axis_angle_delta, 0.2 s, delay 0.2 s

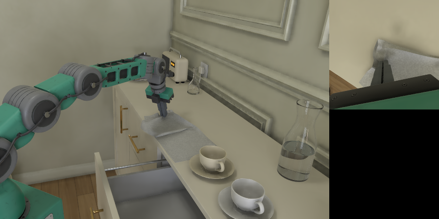R 817 -115 885, 38 -2 -92, -7 -100 0, 2. Camera -287 -602 1418, 84 37 -39, 42 -91 4

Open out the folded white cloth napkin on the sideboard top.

position: 1.2 -0.3 0.4; rotation: -0.09 -0.65 -0.76 4.6; gripper: 0.5
